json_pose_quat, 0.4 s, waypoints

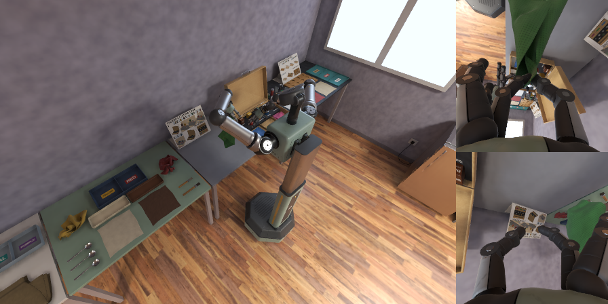R 530 -111 342, 51 48 -72, -68 73 1, 21, tips 0 -21 145, 23 103 129, 0 19 147, -23 102 129. L 542 104 496, 8 -35 -93, 97 23 0, 0, tips 0 7 144, 23 -77 145, 0 -6 148, -23 -78 145. Base. Camera -487 985 1618, 50 -41 -76, -64 -77 -1
{"right": {"position": [0.530, -0.111, 0.342], "rotation": [0.349, -0.336, 0.863, 0.141], "gripper": 0.021, "thumb": [0.000, -0.021, 0.145], "index": [0.023, 0.103, 0.129], "middle": [0.000, 0.019, 0.147], "ring": [-0.023, 0.102, 0.129]}, "left": {"position": [0.542, 0.104, 0.496], "rotation": [0.142, 0.608, 0.773, -0.112], "gripper": 0.000, "thumb": [0.000, 0.007, 0.144], "index": [0.023, -0.077, 0.145], "middle": [0.000, -0.006, 0.148], "ring": [-0.023, -0.078, 0.145]}, "base": [0.000, 0.000, 0.000]}

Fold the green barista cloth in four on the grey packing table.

{"right": {"position": [0.518, -0.120, 0.314], "rotation": [0.435, -0.343, 0.809, 0.197], "gripper": 0.028, "thumb": [0.000, -0.023, 0.145], "index": [0.023, 0.102, 0.129], "middle": [0.000, 0.021, 0.147]}, "left": {"position": [0.543, 0.092, 0.501], "rotation": [0.125, 0.613, 0.774, -0.102], "thumb": [0.000, -0.014, 0.133], "index": [0.023, -0.078, 0.145], "middle": [0.000, 0.030, 0.125]}}
